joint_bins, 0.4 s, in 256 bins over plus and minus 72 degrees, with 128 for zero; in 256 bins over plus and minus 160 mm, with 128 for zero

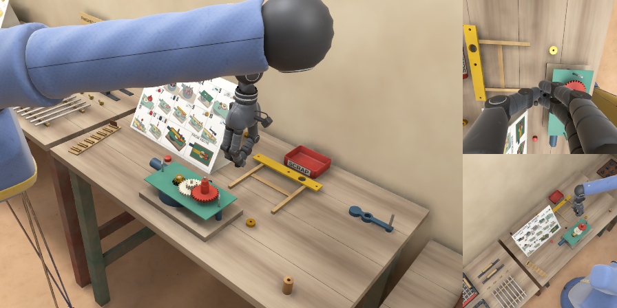R joints 112 49 -122 116 -71 7 -33, 662 -316 167, -4 0 -100, -99 -12 4, 0, tips 0 -9 175, 15 7 177, -15 7 176. Torso joints 760. Base. Camera -59 -1086 889, 55 62 -56, 76 -65 4

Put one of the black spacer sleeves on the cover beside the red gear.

131 139 125 144 126 122 132 0 128 128 128 128 128 128 128 128 128 127 128 128 128
